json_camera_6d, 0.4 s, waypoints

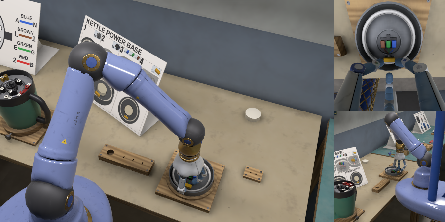R 63 225 1209, -1 67 74, 60 60 -53, 32, tips 0 -22 147, 20 11 147, -23 13 147. Base. Camera 1117, 1 -67 -74
{"arm": {"position": [0.063, 0.225, 1.209], "rotation": [0.799, -0.443, 0.407, 0.602, 0.596, -0.531], "gripper": 0.032, "thumb": [0.000, -0.022, 0.147], "index": [0.020, 0.011, 0.147], "middle": [-0.023, 0.013, 0.147]}, "base": [0.000, 0.000, 0.000]}

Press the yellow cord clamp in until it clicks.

{"arm": {"position": [0.065, 0.223, 1.213], "rotation": [0.799, -0.443, 0.407, 0.602, 0.596, -0.531], "gripper": 0.015, "thumb": [0.000, -0.013, 0.146], "index": [0.011, 0.007, 0.146], "middle": [-0.017, 0.009, 0.147]}, "base": [0.000, 0.000, 0.000]}
